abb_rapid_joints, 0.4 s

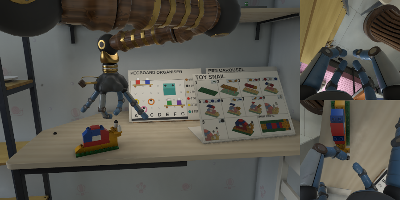R joints 52 90 -99 121 85 -82 82, 571 -196 115, 0 0 -100, 98 -20 0, 29, tips 0 -24 163, 145 0 159, 0 24 163, -142 0 161. L joints 95 90 -70 140 -74 102 -44, 386 427 295, 0 0 -100, 0 -100 0, 30, tips 0 25 178, 25 0 178, 0 -25 178, -25 0 178. Torso joints 384. Camera -227 -487 374, 96 17 -23, 17 -99 -2
T_ROB_R: MoveAbsJ [51.7,90.4,-99.0,121.5,85.4,-82.0,81.9], vmax, fine, tool0;
T_ROB_R: g_MoveTo 28.5;
T_ROB_R: Set_thumb [0.0,-24.2,162.6];
T_ROB_R: Set_index [144.9,0.0,158.6];
T_ROB_R: Set_middle [0.4,23.9,162.8];
T_ROB_R: Set_ring [-141.9,-0.2,161.3];
T_ROB_L: MoveAbsJ [95.4,90.4,-70.0,140.2,-74.4,102.3,-43.7], vmax, fine, tool0;
T_ROB_L: g_MoveTo 29.6;
T_ROB_L: Set_thumb [0.0,24.5,178.5];
T_ROB_L: Set_index [24.7,0.0,178.3];
T_ROB_L: Set_middle [0.0,-24.7,178.3];
T_ROB_L: Set_ring [-24.7,0.0,178.4];
Set_torso [384.5];

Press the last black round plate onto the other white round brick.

T_ROB_R: MoveAbsJ [39.4,90.4,-98.2,115.7,86.7,-82.5,87.7], vmax, fine, tool0;
T_ROB_R: g_MoveTo 28.8;
T_ROB_R: Set_thumb [0.0,-24.5,162.8];
T_ROB_R: Set_index [145.6,0.0,157.9];
T_ROB_R: Set_middle [0.4,24.5,162.8];
T_ROB_R: Set_ring [-144.9,-0.2,158.4];
T_ROB_L: MoveAbsJ [95.4,90.7,-69.5,140.0,-73.9,102.4,-43.7], vmax, fine, tool0;
T_ROB_L: g_MoveTo 29.9;
T_ROB_L: Set_index [25.1,0.0,178.5];
T_ROB_L: Set_middle [0.0,-25.1,178.5];
T_ROB_L: Set_ring [-25.1,0.0,178.5];
Set_torso [381.2];
